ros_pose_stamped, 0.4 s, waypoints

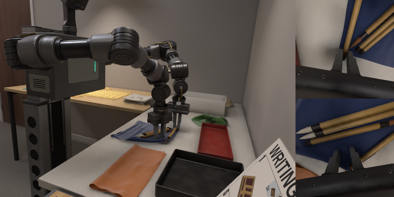R 513 52 795, 1 3 -100, 52 85 3, 27. L 555 204 806, 0 0 -100, -100 0 0, 11. Base. Camera 769 -762 1161, -36 91 -22, 92 38 5
right_pose: {position: {x: 0.5125, y: 0.0516, z: 0.7945}, orientation: {x: 0.269, y: 0.963, z: 0.016, w: 0.003}}
right_gripper: {position: 0.0269}
left_pose: {position: {x: 0.5550, y: 0.2038, z: 0.8064}, orientation: {x: 0.707, y: -0.707, z: 0.001, w: 0.000}}
left_gripper: {position: 0.0113}
base: {forward: 0.0000, left: 0.0000, turn_left: 0.000}

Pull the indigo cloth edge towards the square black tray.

right_pose: {position: {x: 0.5107, y: 0.0498, z: 0.7943}, orientation: {x: 0.269, y: 0.963, z: 0.016, w: 0.004}}
right_gripper: {position: 0.0209}
left_pose: {position: {x: 0.5549, y: 0.2042, z: 0.8064}, orientation: {x: 0.705, y: -0.710, z: 0.000, w: 0.000}}
left_gripper: {position: 0.0061}
base: {forward: 0.0000, left: 0.0000, turn_left: 0.001}
